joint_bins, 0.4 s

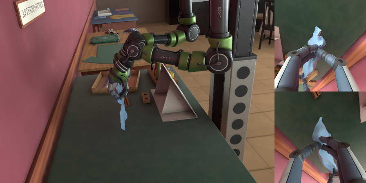R joints -28 -14 113 -32 -64 -123, 440 -91 217, 16 9 -98, -92 36 -12, 0, tips 0 -6 142, 12 5 144, -12 6 144. L joints -22 -11 111 -20 -58 -134, 465 78 219, 13 -19 -97, 96 26 8, 0, tips 0 -1 143, 12 -14 146, -12 -18 145. Torso joints 840. Base. Camera 455 1166 743, -7 -90 -42, -99 11 -7

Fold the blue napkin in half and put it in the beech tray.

143 120 146 134 128 117 0 128 128 128 128 128 128 128 128 128 115 135 134 123 117 136 0 128 128 128 128 128 128 128 128 128 128 128 128 128
